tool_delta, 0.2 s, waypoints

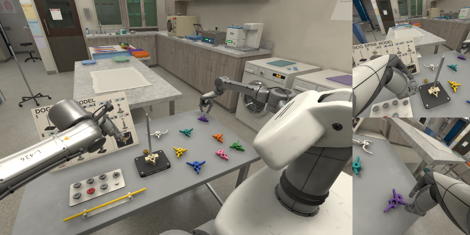R 193 574 1048, -5 99 -9, -88 0 48, 10, tips 15 32 134, 16 69 135, 7 47 80, -11 44 72. L -218 395 534, 43 87 25, 48 1 -88, 10, tips 16 -32 134, 16 -68 135, 7 -47 75, -11 -45 67. Base. Camera 1394, 0 51 86, 100 0 0

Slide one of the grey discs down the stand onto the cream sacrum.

R500500500t500500499i500500500m500500500r501500500 L541493468501500500490t500497499i500503499m500500501r500500500 B500500500
